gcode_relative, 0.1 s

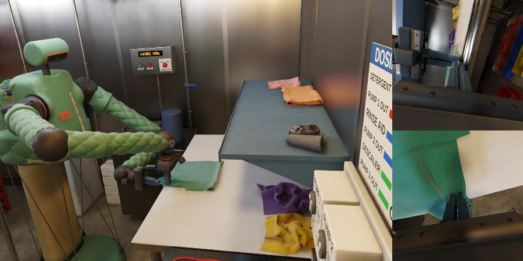R 734 -130 914, -5 -1 -100, 2 -100 0, 4. L 680 -132 906, 99 -15 -5, -5 1 -100, 2. Base. Camera 1308 -1341 1646, -30 89 -34, 95 30 -8

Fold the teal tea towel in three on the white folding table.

T1 G91 G1 X0.0 Y0.0 Z0.0 A0.0 B0.0 C0.0 S7.1
T2 G91 G1 X-1.8 Y-0.1 Z0.0 A0.0 B0.0 C0.0 S0.0
